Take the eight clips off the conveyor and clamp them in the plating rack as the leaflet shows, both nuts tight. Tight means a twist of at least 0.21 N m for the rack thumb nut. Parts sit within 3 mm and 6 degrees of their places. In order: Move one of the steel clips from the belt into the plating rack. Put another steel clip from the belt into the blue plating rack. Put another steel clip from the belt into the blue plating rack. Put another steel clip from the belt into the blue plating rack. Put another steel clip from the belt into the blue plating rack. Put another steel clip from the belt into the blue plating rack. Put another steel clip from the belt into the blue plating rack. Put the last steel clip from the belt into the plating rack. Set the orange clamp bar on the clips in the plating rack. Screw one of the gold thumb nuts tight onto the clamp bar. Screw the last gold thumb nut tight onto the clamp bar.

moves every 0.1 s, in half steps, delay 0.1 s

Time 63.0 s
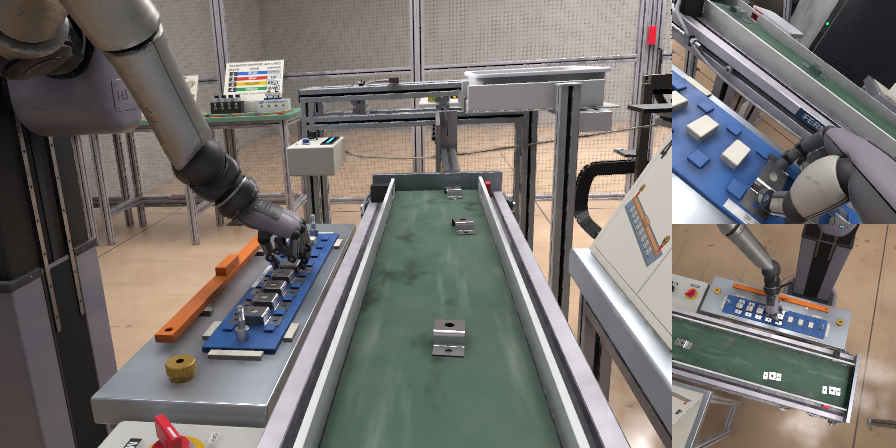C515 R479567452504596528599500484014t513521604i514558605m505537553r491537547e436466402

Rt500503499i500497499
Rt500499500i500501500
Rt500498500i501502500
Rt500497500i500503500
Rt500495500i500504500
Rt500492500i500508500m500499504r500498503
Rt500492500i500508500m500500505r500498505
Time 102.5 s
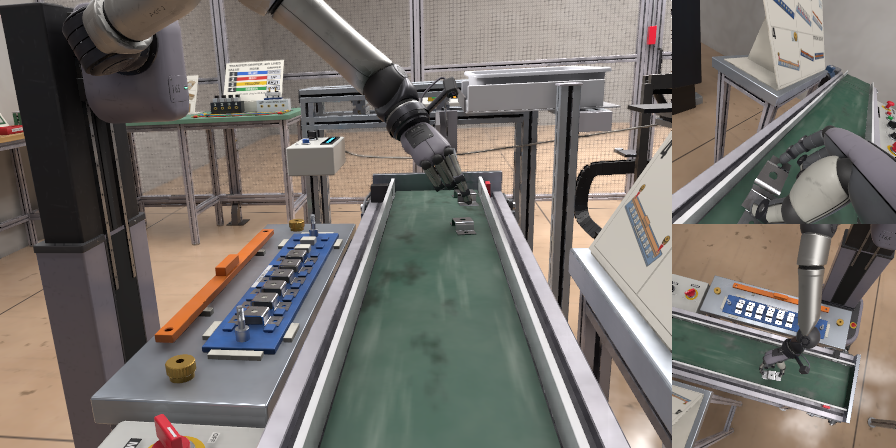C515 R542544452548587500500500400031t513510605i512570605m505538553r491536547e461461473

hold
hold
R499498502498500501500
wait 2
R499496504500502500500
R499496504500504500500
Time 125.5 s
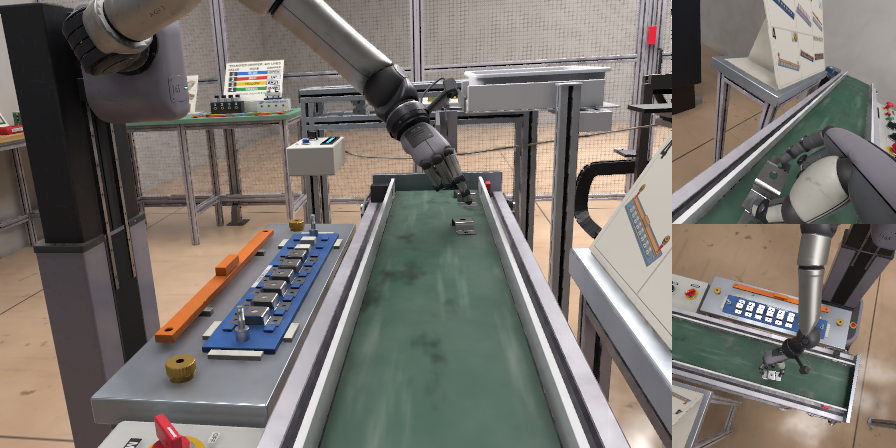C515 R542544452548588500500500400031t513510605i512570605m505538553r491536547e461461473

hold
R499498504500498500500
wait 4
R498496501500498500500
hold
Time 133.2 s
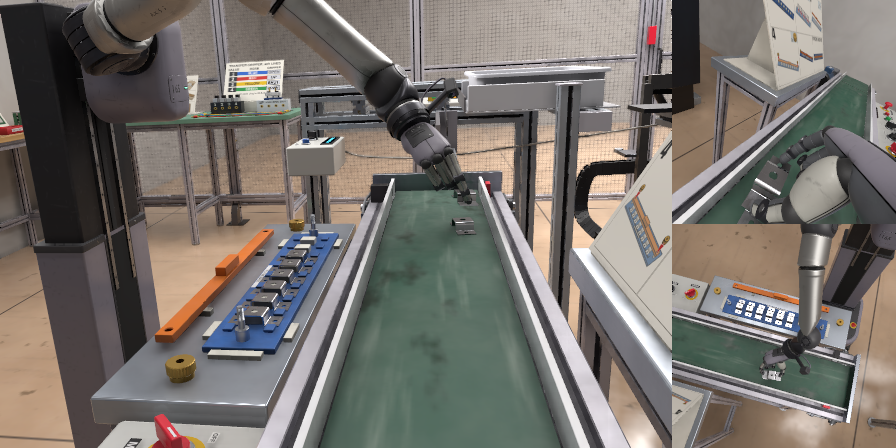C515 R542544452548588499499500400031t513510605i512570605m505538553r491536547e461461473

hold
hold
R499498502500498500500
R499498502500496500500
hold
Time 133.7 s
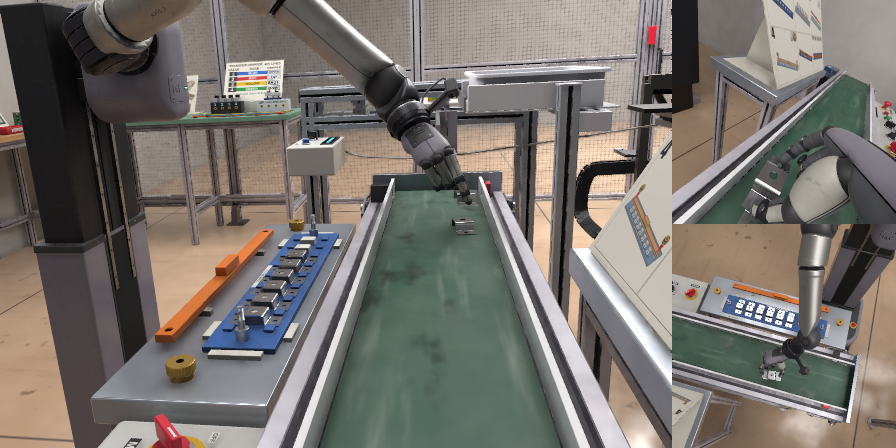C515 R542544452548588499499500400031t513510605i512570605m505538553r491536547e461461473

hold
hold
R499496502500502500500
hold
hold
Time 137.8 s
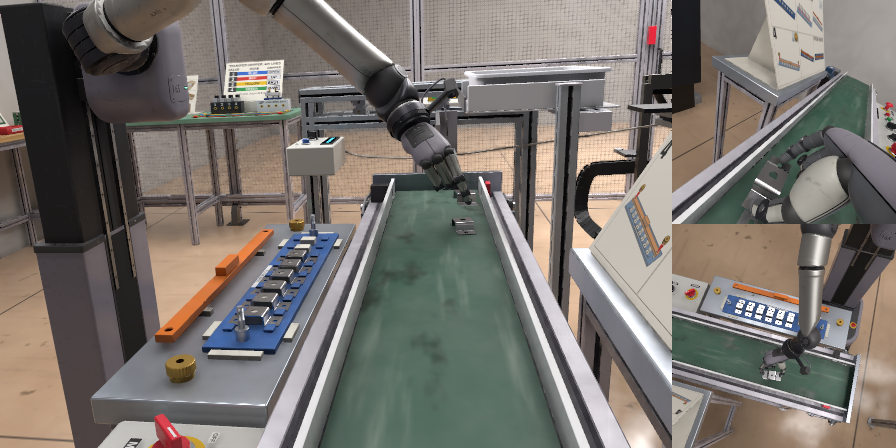C515 R542544453548588500500500400031t513510605i512570605m505538553r491536547e461461473

hold
hold
R497498503499502498500
hold
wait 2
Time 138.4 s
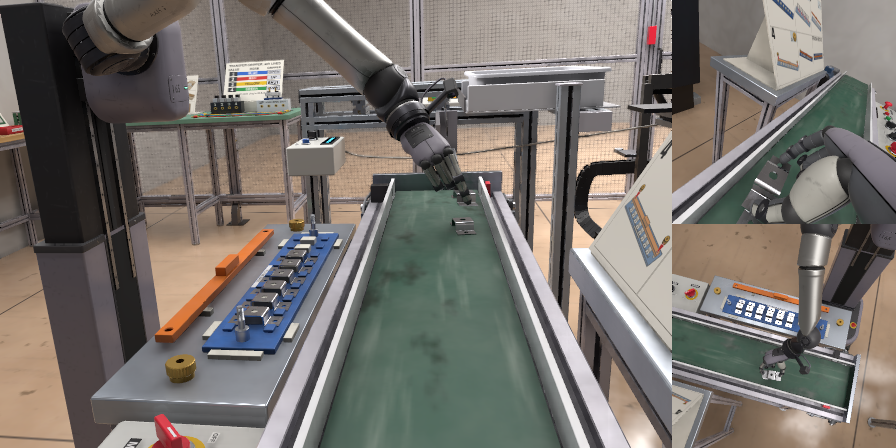C515 R542544452548588499499500400031t513510605i512570605m505538553r491536547e461461473

hold
R501496504500502500500
hold
hold
hold
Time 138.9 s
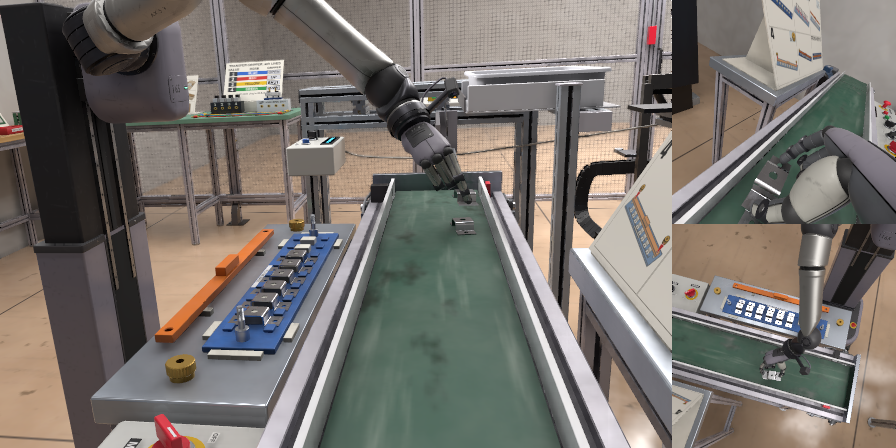C515 R542544453548588499498500400031t513510605i512570605m505538553r491536547e461461473

R498498501500498500500
R498498501500496500500
hold
hold
hold
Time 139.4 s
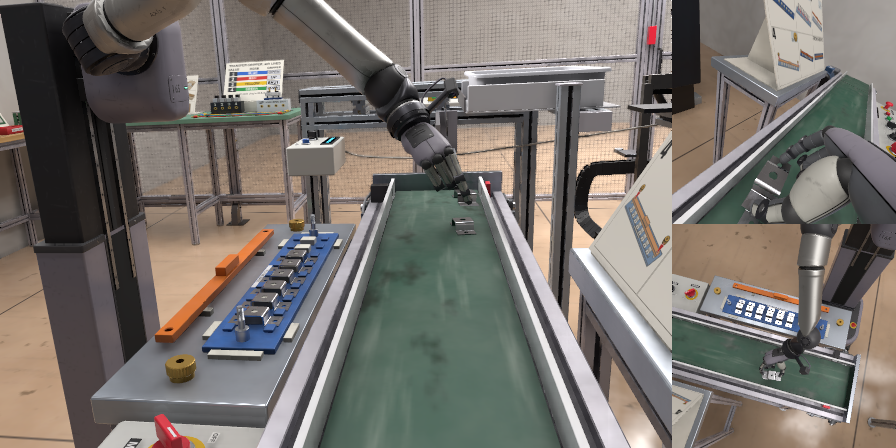C515 R542544452548588500500500400031t513510605i512570605m505538553r491536547e461461473

R497498503
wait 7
R499496502500498500500
hold
hold
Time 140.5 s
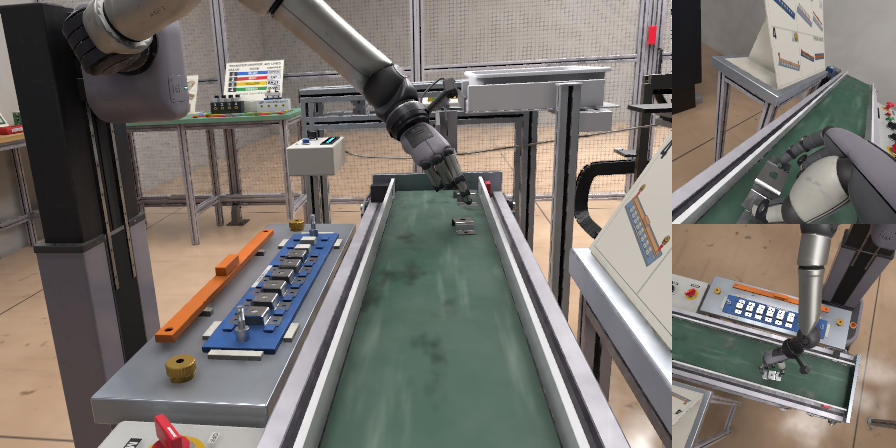C515 R542544452548588500500500400031t513510605i512570605m505538553r491536547e461461473

R499498502
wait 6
R499498502498502501500
hold
hold
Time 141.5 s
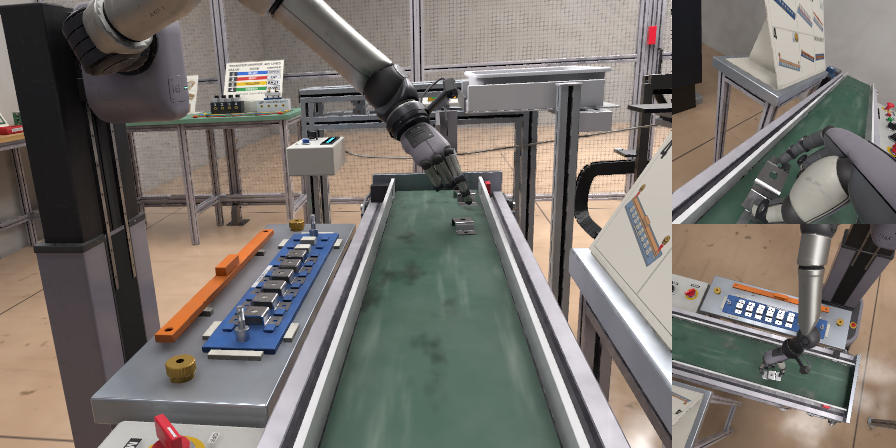C515 R542544452548588500500500400031t513510605i512570605m505538553r491536547e461461473

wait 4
R499496502502500499500
hold
hold
hold
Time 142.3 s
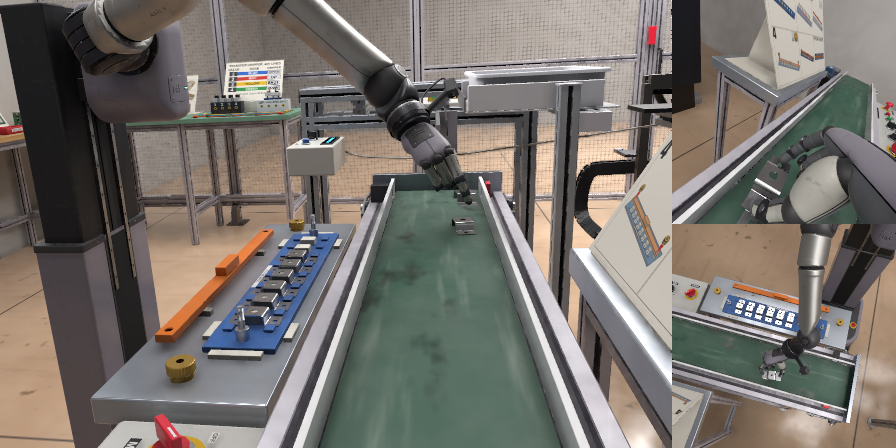C515 R542544452548588500500500400031t513510605i512570605m505538553r491536547e461461473

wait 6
R499498502498502499500
hold
hold
hold
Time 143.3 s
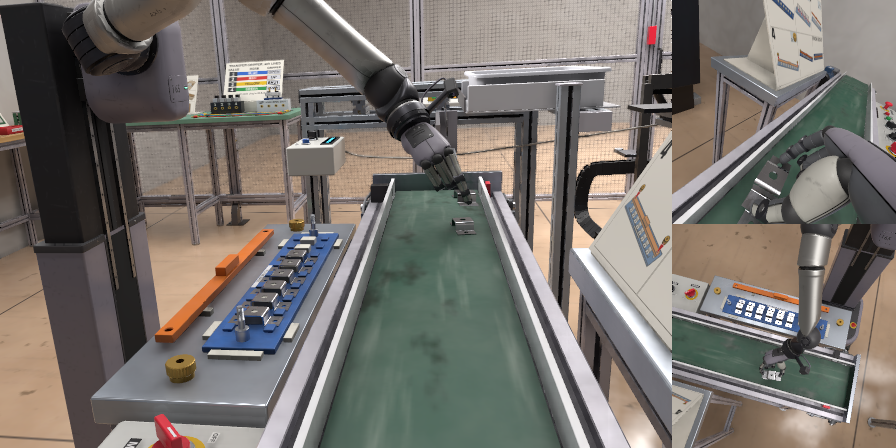C515 R542544452548588499499500400031t513510605i512570605m505538553r491536547e461461473

R499498502500502500500
hold
R497498505
hold
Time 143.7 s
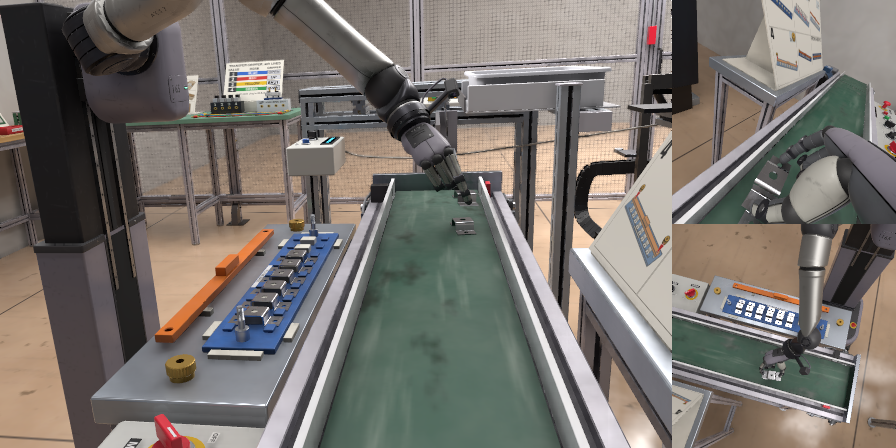C515 R542544452548588499498499400031t513510605i512570605m505538553r491536547e461462473

hold
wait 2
R500496500500498500500
hold
hold
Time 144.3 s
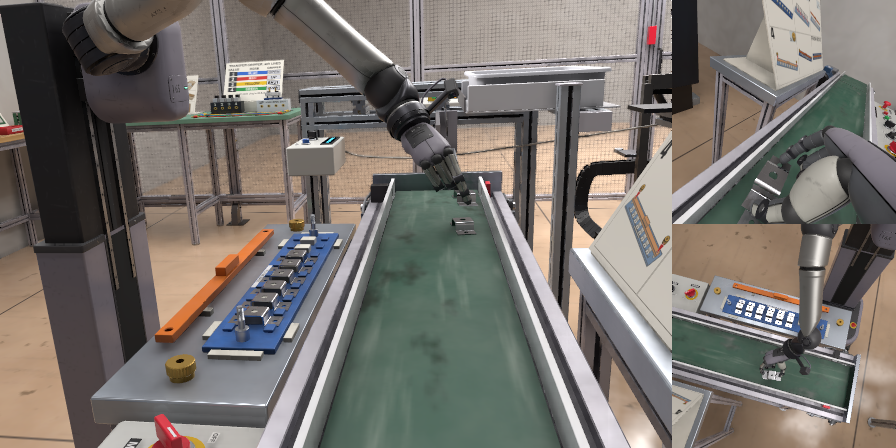C515 R542544452548588499498500400031t513510605i512570605m505538553r491536547e461461473

hold
R499498502500498500500
R497498503
hold
hold
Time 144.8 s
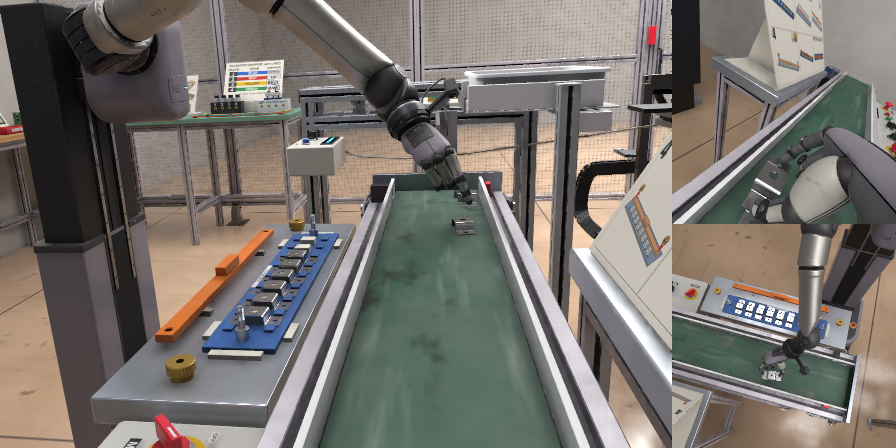C515 R542544452548588500500500400031t513510605i512570605m505538553r491536547e461461473

hold
R499498502500498500500
hold
hold
R499496502
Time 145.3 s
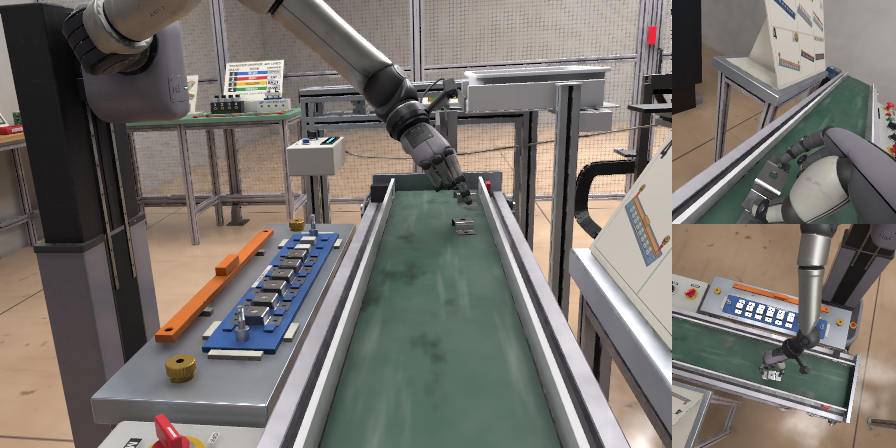C515 R542544452548588500500500400031t513510605i512570605m505538553r491536547e461461472

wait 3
R499498502500502500500
hold
R499498504500502500500
hold
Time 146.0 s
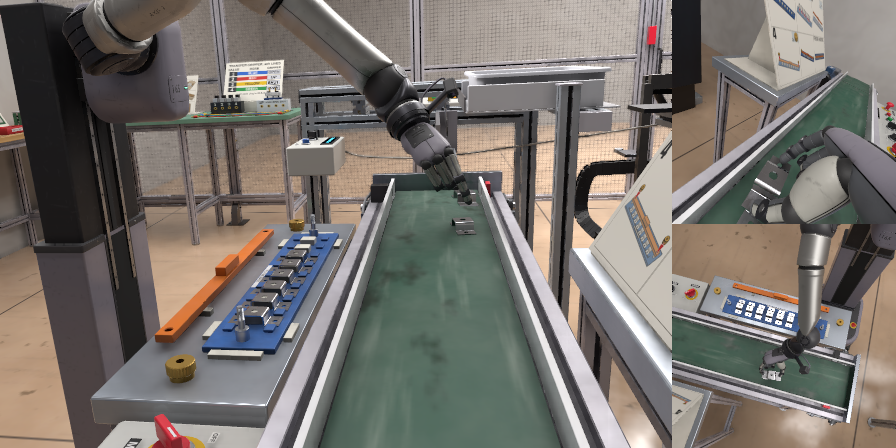C515 R542544452548588500500500400031t513510605i512570605m505538553r491536547e461461473

hold
hold
R499498502500498500500
R499498502500496500500
hold
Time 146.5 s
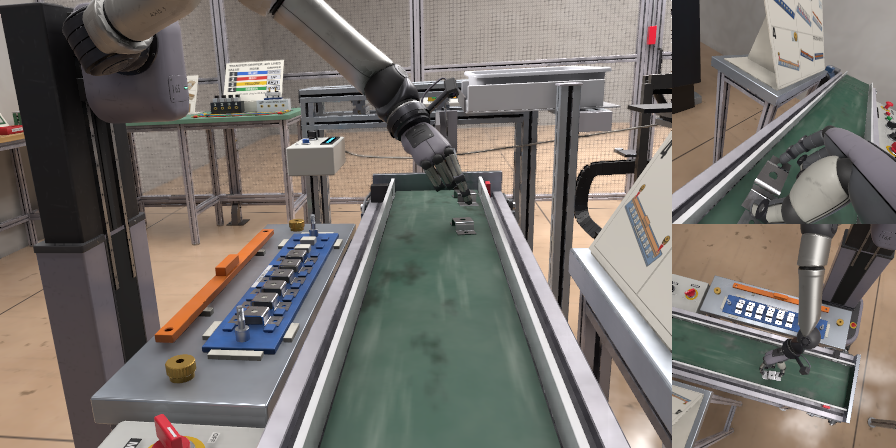C515 R542544453548588500500500400031t513510605i512570605m505538553r491536547e461461473

hold
R497496503
hold
hold
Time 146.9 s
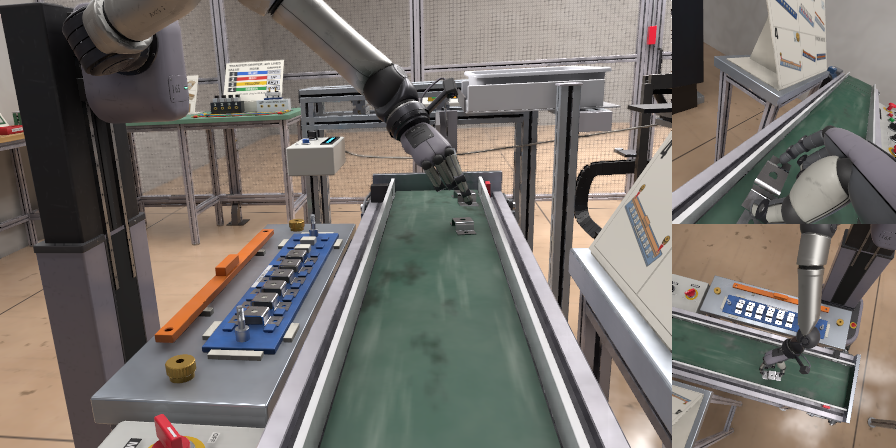C515 R542544453548588501501500400031t513510605i512570605m505538553r491536547e461461472

R498498501500502500500
R500498500500504500500
hold
hold
hold
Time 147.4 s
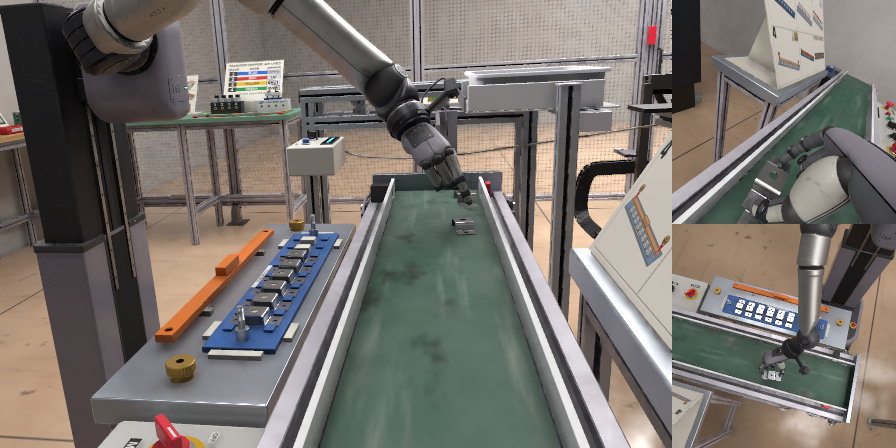C515 R542544452548588500499500400031t513510605i512570605m505538553r491536547e461461473

R497496505
R497496505498502499500
hold
hold
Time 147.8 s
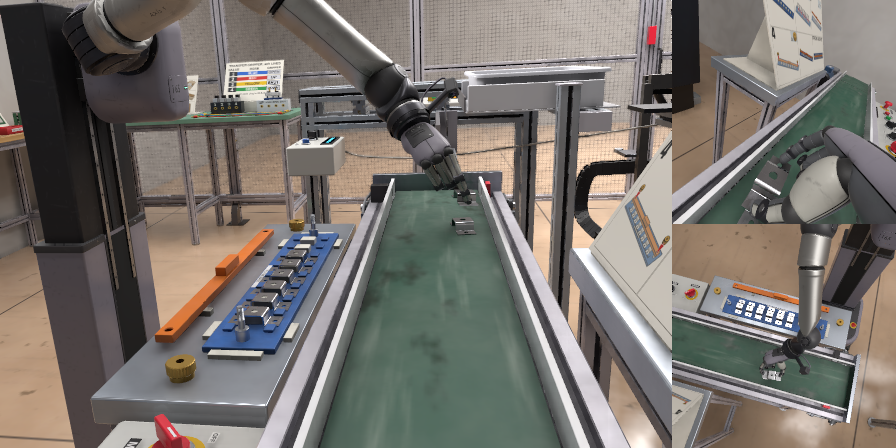C515 R542544453548588499499500400031t513510605i512570605m505538553r491536547e461461473

hold
hold
hold
R499498502
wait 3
R498498501502498501500
hold
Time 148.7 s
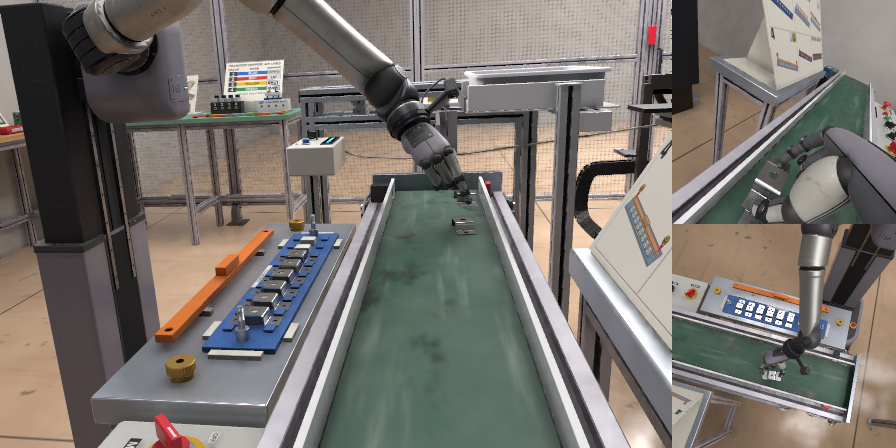C515 R542544453548588499499499400031t513510605i512570605m505538553r491536547e461461473

hold
hold
R499496502498500499500
hold
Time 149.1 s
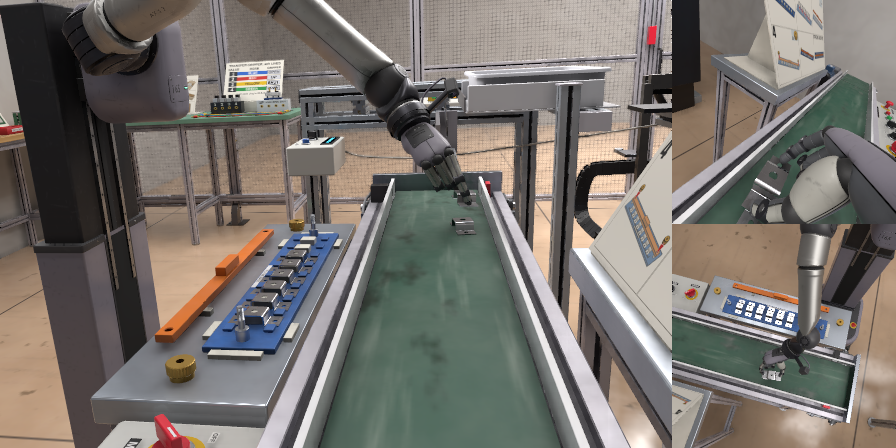C515 R542544452548588500499501400031t513510605i512570605m505538553r491536547e461461472

hold
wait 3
R499498504
hold
hold
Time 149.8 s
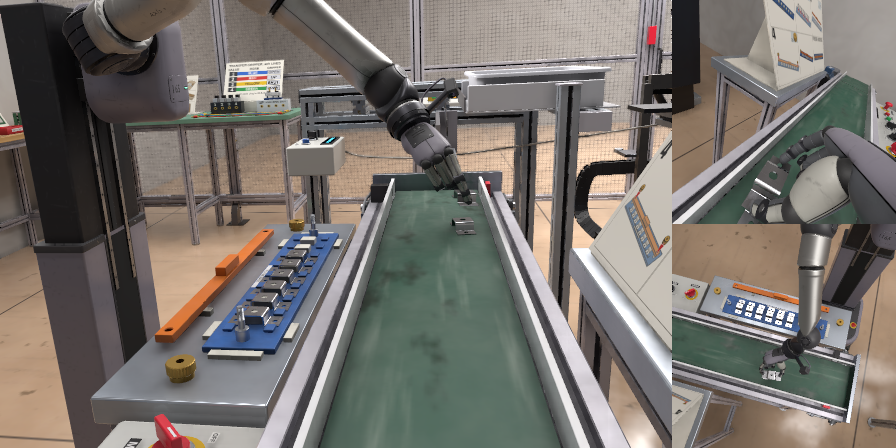C515 R542544452548588499499500400031t513510605i512570605m505538553r491536547e461461473

hold
R497498503500498500500
hold
hold
hold
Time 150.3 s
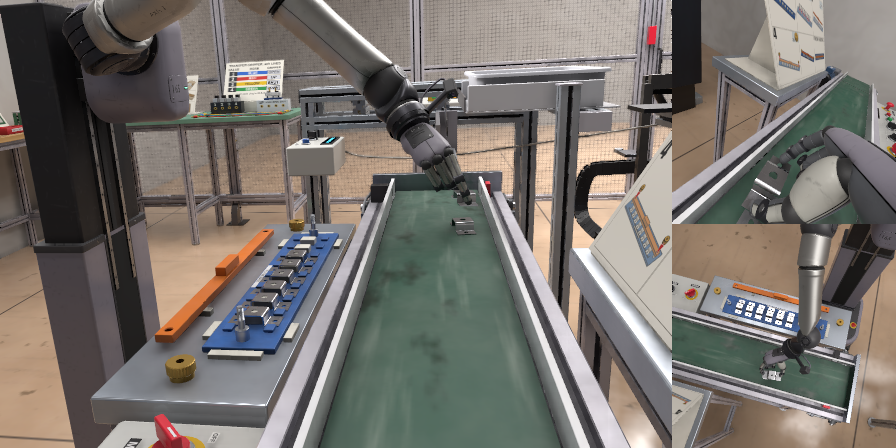C515 R542544453548588500500500400031t513510605i512570605m505538553r491536547e461461473

R499496502500496500500
R499496502500494500500
hold
hold
hold
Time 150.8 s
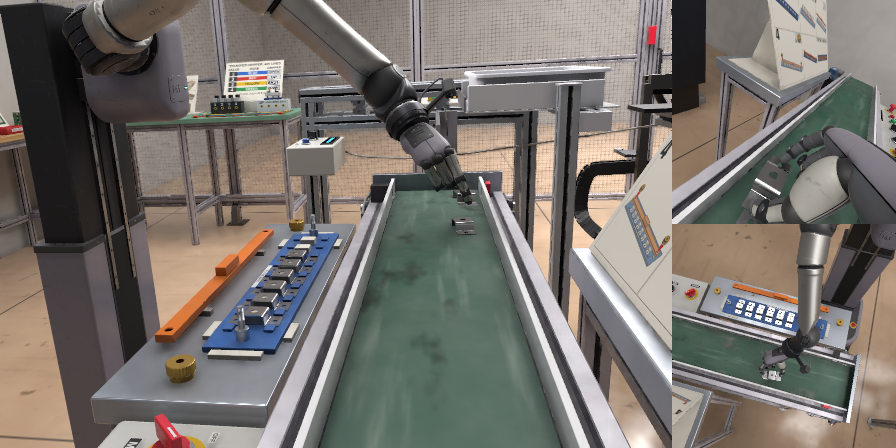C515 R542544453548588501503500400031t513510605i512570605m505538553r491536547e460461472

R499498502500502500500
R499498502500506500500
hold
hold
R499496502
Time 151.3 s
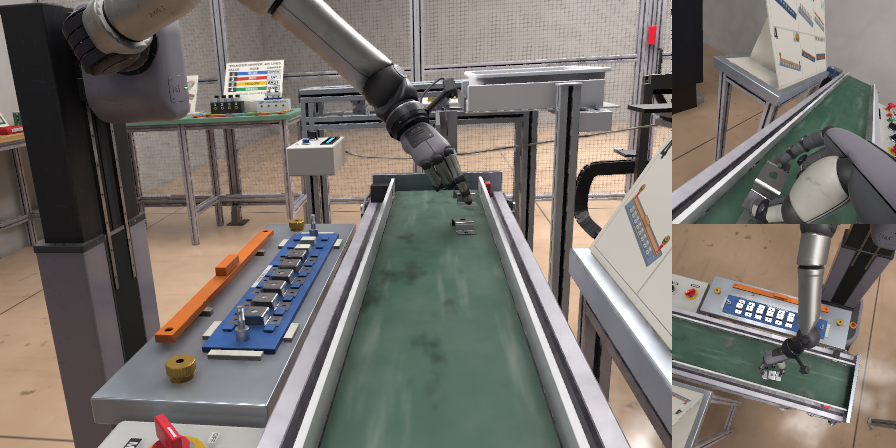C515 R542544453548588500500500400031t513510605i512570605m505538553r491536547e461461472

hold
hold
R498498501
R500498500
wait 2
